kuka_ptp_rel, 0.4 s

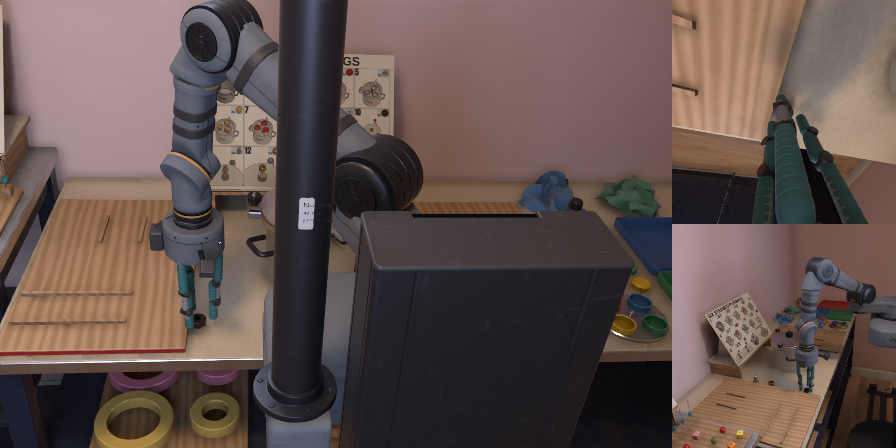R joints -19 -35 53 119 -4 9 -6, 397 308 34, 0 0 -100, 86 -51 0, 38. Torso joints 811. Base. Camera -600 219 864, 83 -12 -54, -11 -99 7

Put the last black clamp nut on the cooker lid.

PTP_REL {A1 -0.01, A2 -0.04, A3 0.64, A4 -0.14, A5 0.05, A6 -0.58, A7 0.29}
